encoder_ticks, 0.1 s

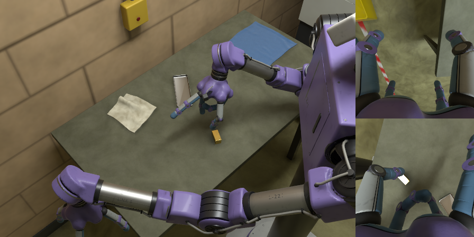R joints -8 19 134 93 -139 141, 403 -209 109, 15 33 -93, 45 -86 -24, 80, tips 0 -50 179, 146 0 157, 0 50 179, 26 0 114. L joints 49 0 55 48 -131 138, 736 258 92, 0 0 -100, 0 -100 0, 195, tips 0 110 179, 110 0 179, 0 -110 179, -110 0 179. Camera 365 681 1244, 11 -61 -79, -99 -14 -3
1958,2268,3573,3110,469,3651,80,0,-50,179,146,0,157,0,50,179,26,0,114,2603,2048,2676,2590,559,3613,195,0,110,179,110,0,179,0,-110,179,-110,0,179

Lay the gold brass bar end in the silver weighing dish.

1915,2297,3595,3164,458,3719,80,0,-49,179,146,0,158,0,50,179,26,0,113,2603,2048,2674,2588,560,3612,195,0,110,179,110,0,179,0,-110,179,-110,0,179
